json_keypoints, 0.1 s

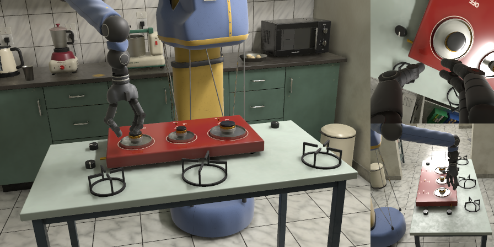R 681 -670 147, -1 0 -100, -17 99 0, 36, tips 0 -29 176, 15 29 178, -15 29 178. Base. Camera 1953 -949 632, -87 35 -34, 39 92 -5
{"arm": {"points": [681.7, -669.8, 266.7, 685.5, -697.1, 146.6, 676.2, -642.0, 146.8], "thumb": [0.0, -29.2, 176.2], "index": [15.2, 29.4, 177.6], "middle": [-15.2, 29.0, 177.7]}, "base": [0.0, 0.0, 0.000]}

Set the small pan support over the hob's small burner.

{"arm": {"points": [719.2, -694.2, 268.5, 722.9, -720.2, 148.6, 715.7, -669.2, 148.4], "thumb": [0.0, -27.2, 176.2], "index": [15.2, 26.7, 176.9], "middle": [-15.2, 27.0, 177.7]}}
